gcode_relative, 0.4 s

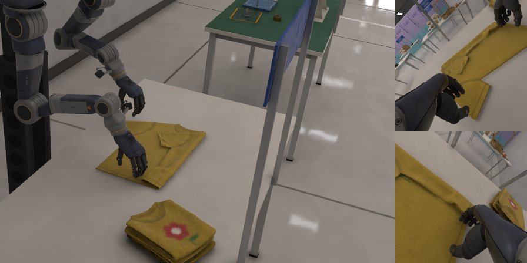R 456 -178 34, -14 0 -99, 99 0 -14, 60, tips 15 9 124, 21 84 125, 4 84 126, -13 85 122, -27 87 109. L 284 118 63, 0 0 -100, -100 0 0, 29, tips 15 -25 124, 21 -69 126, 4 -69 125, -13 -70 122, -28 -72 110. Base. Camera 1145 -1489 1051, -29 82 -50, 91 39 11

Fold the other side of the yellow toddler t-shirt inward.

T1 G91 G1 X-29.3 Y1.1 Z25.7
T2 G91 G1 X0.0 Y0.0 Z0.0 A0.0 B0.0 C0.0 S29.6
